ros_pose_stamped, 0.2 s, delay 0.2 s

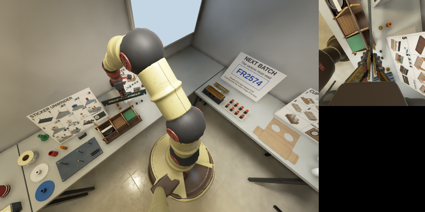R 598 22 262, 0 -1 -100, 94 -33 1, 5. Camera 31 149 977, 39 -33 -86, -63 -77 0
pose: {position: {x: 0.5984, y: 0.0216, z: 0.2624}, orientation: {x: 0.815, y: 0.579, z: -0.004, w: 0.006}}
gripper: {position: 0.0049}

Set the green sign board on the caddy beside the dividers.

pose: {position: {x: 0.6031, y: 0.1255, z: 0.2637}, orientation: {x: 0.743, y: 0.669, z: -0.001, w: 0.001}}
gripper: {position: 0.0000}
